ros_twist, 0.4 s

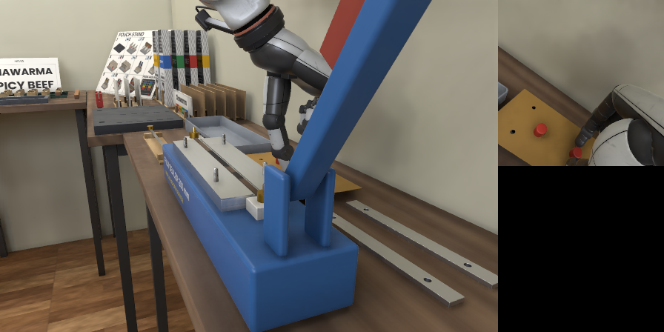R 693 -43 37, 0 0 -100, 100 -2 0, 9, tips 22 46 177, 22 88 178, 10 64 90, -14 61 80, -31 59 73. Base. Camera 411 -507 205, 37 88 -31, 92 -39 0

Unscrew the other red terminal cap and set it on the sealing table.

twist: {linear: {x: 0.000, y: 0.000, z: 0.000}, angular: {x: 0.00, y: 0.00, z: 0.00}}
gripper: {position: 0.020}
thumb: {thumb_x: -0.003, thumb_y: -0.005, thumb_z: 0.000}
index: {index_x: -0.001, index_y: 0.014, index_z: 0.000}
middle: {middle_x: -0.003, middle_y: -0.004, middle_z: 0.025}
ring: {ring_x: 0.000, ring_y: -0.003, ring_z: 0.022}
little: {little_x: 0.002, little_y: -0.003, little_z: 0.018}
cmd_vel: {linear: {x: 0.000, y: 0.000}, angular: {z: 0.000}}
